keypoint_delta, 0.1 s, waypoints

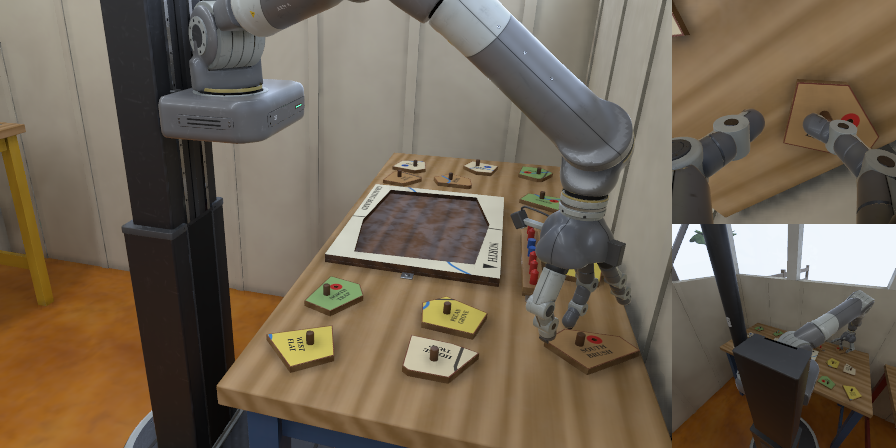R 340 451 695, 0 100 0, 80 0 60, 33, tips 0 -29 176, 30 123 157, 0 27 178, -30 124 157. Base. Camera 517, 0 39 92, 100 -1 0

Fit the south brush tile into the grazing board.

R524503512506501486492501513t500500500i500501500m500499500r500500499 B500500500
